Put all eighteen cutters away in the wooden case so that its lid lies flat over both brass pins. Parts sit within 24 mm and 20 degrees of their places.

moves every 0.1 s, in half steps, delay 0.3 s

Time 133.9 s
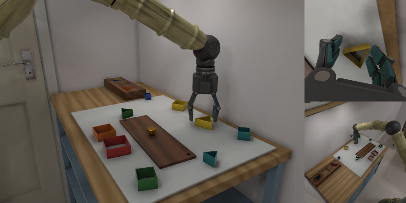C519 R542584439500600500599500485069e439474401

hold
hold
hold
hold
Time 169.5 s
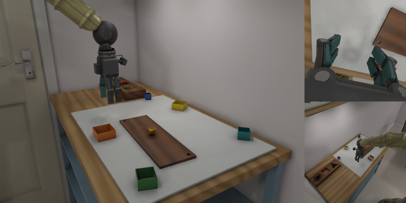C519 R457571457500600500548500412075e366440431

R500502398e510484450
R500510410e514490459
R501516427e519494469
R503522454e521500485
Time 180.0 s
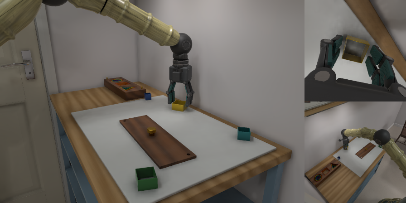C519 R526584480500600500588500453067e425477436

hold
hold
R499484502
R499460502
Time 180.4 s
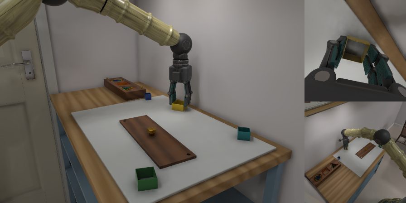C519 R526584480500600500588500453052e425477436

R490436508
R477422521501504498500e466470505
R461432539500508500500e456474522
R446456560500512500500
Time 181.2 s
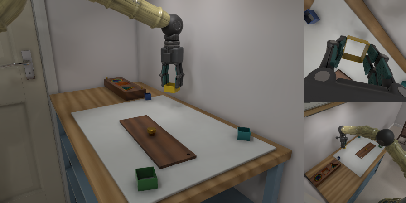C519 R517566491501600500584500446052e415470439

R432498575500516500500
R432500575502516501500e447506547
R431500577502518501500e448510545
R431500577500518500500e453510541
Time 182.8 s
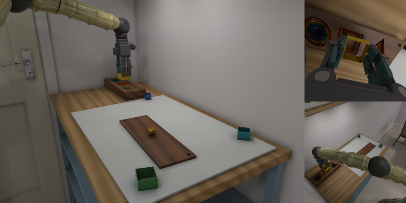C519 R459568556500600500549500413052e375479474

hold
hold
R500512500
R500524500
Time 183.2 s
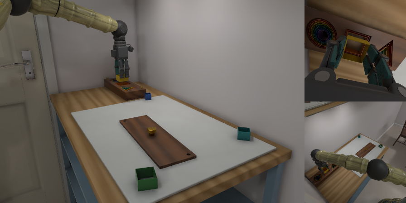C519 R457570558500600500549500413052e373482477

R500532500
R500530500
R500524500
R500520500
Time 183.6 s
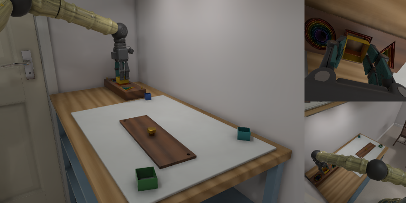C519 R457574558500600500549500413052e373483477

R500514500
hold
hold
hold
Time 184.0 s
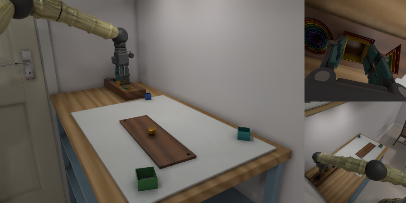C519 R457579558500600500549500413052e374485478

R498498499500500500515
R498498499500500500507
hold
R500500500
hold
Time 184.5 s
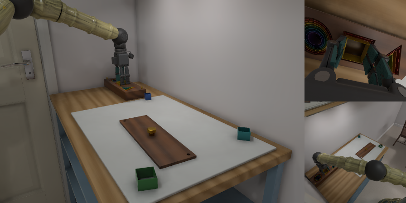C519 R457580558500600500549500413052e374485478

hold
R500486496
R502462489
R505452465500502500500
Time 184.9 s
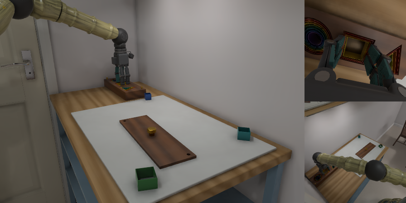C519 R457579558500600500549500413059e374485478

R512462428
R517480402500504500500e484444462
R519492394500506500500e486448463
R518498396e491452461
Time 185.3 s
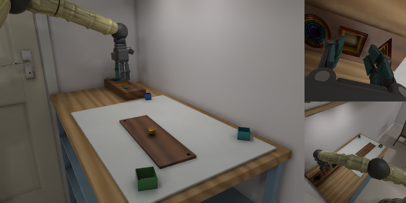C519 R458572553500600500548500412059e373480476

R518500396497504501500e497456460
R519500394497506501500e498460461
R519498394500506500500e501462461
R519498394500506500500
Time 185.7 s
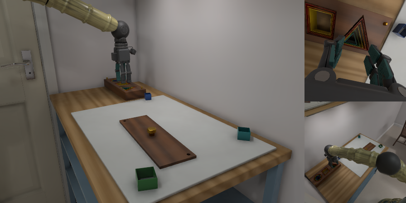C519 R462571530500600501546501411059e370468466

R519498394497506501500
R519500394497506501500
R518500396498504499500
R518498396498504499500
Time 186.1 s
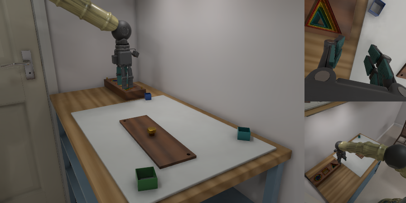C519 R466571506500600501541501409059e370459457

R519498394498506499500e511474460
R519498394499506502500e513476461
R520498397499506502500
R520498397498506499500
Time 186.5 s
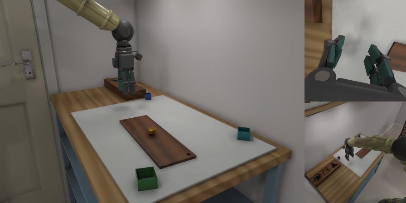C519 R471571483501600501538500408059e373452447

R519500394498504499500
R519498394498504499500
R518500396498506499500
R518498396498506499500
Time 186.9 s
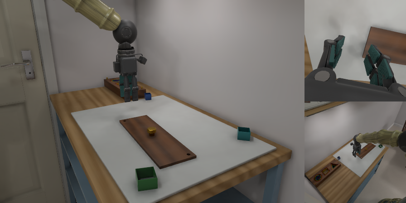C519 R475571459500600501534500406059e377446437

R518498396499504502500e520488456
R519498394499504502500
R521500395498506499500
R519498394498506499500
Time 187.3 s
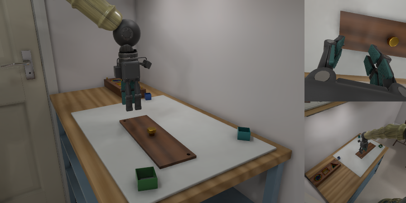C519 R479571436500600501530501405059e382442425

R516498395498506499500
R518498396498506499500
R521500395498504499500
R521500395498504499500
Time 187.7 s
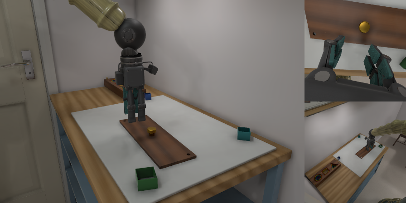C519 R483571412500600501527501404059e387439413

R518498396497506501500e525502464
R518498396497506501500e525508490
R520500397498506499500e529512492
R517506405e534516498
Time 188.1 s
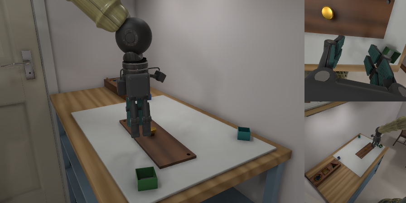C519 R488571389500600501523501403059e393438400

R514514417500504500500e535516493
R511520441e531514484
R508524465
R502518485
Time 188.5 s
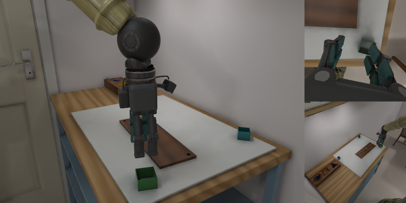C519 R492572367500600501519501402059e399440396

R499506497
R497500501498500499500
hold
hold
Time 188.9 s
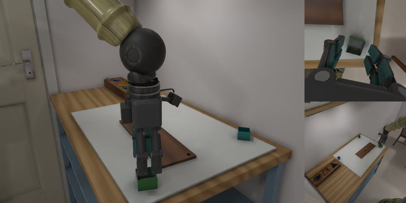C519 R493576360500600501518501402059e405442393

R500514500
R498528499
R499532497
R500526500
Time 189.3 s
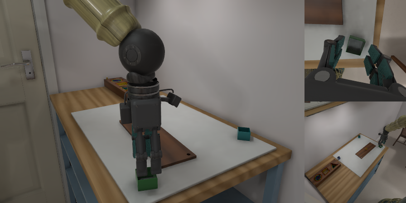C519 R493577360500600500518500402059e405442393

R499514502
hold
hold
R498498499500500500481
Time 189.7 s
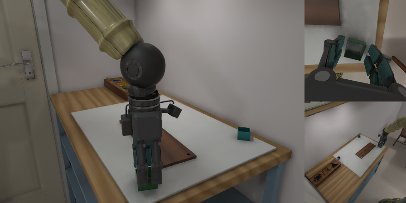C519 R493583360500600500519500402059e409444392

hold
hold
hold
R499496502
R499474502
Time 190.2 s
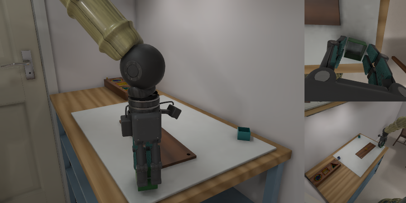C519 R493583360500600500519500402043e409445392

R498446503
R493426522500498500500
R490422546
R487444574500496500500
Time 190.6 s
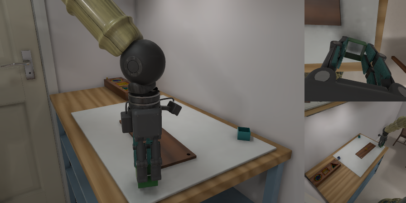C519 R493580360500600500518500402044e408444392

R484474594500494500500e460494560
R481492602
R481498606500496500500
R480500603502494501500
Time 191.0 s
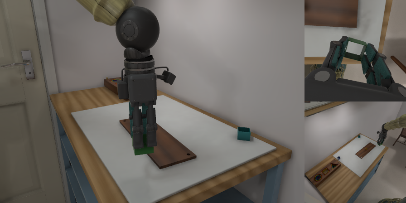C519 R491566372501600500521500402044e397439399

R480500603502494501500
R480500603502496501500
R479500605502496501500e470508552
R480498603502494501500e470510552
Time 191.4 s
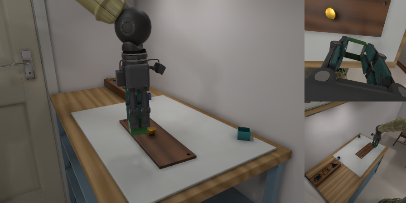C519 R487566395500600500525499403044e389440412

R480500603500494500500
R482500604501494498500
R480498603503496499500
R481498602502496501500
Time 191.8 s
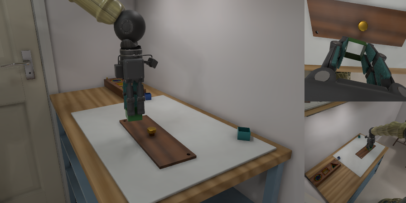C519 R482566418500600499528499404044e382442424

R483500603502494501500e474518545
R482500604
R480498603502496501500
R481498602501494498500
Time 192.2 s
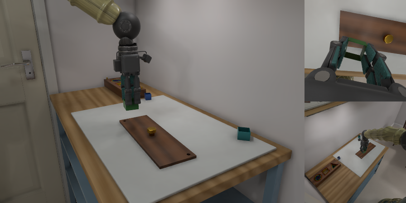C519 R478566441500600499532499405044e375444434

R481500602501494498500
R480500603502494501500e481524542
R480500603502496501500
R482500604502496501500
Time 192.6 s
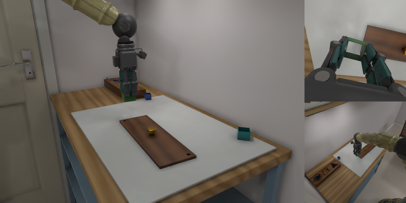C519 R474566464501600499536499407044e370449444

R481500602500494500500
R481498602
R480500603503496499500
R480500603503494499500e509516515
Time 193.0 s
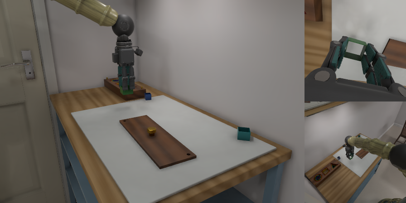C519 R470566487500600499539499408044e366455454

R483500603502494501500e515518514
R484498601502496501500
R480500603503496499500
R480500603501494498500
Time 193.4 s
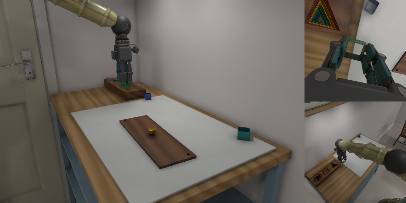C519 R466566509500600499542499409044e365460460

R481498602500494500500
R481502602502496501500e527534521
R482504600503496499500e531534519
R485504588503496499500
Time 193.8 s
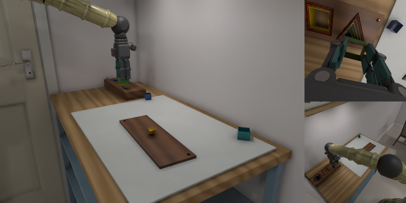C519 R462565532500600499546499411044e366468467

R487510574
R490518550502498501500
R495520527
hold
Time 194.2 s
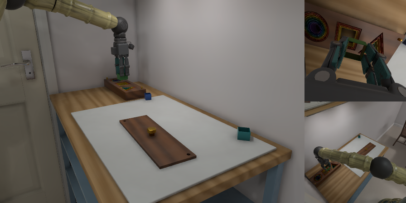C519 R458567553500600499548499413044e371477473

R499502502
hold
hold
hold
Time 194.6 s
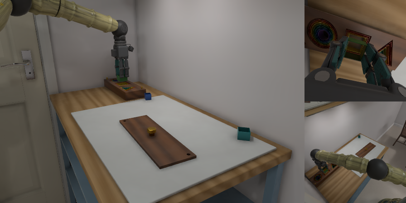C519 R457570558500600500549500413044e373482476

hold
R501512498
R501526498500498500500
R500532500
R500530500
R500526500
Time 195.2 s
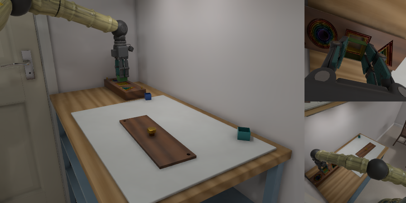C519 R457571558500600500549500413044e374482477

R500524500
R500514500
hold
hold
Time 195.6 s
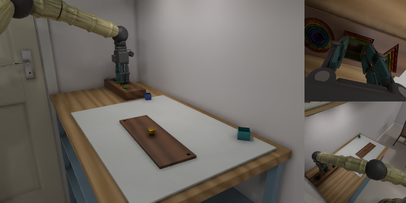C519 R457577558500600500550500413044e374485478

hold
R500500500500500500515
R498500499500500500507
hold
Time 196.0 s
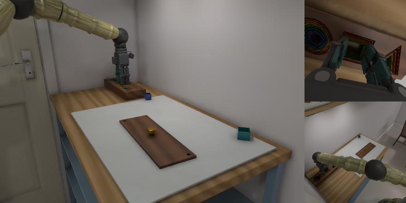C519 R457579558500600500550500413044e375485478

hold
R500494500
R506474494
R513452482
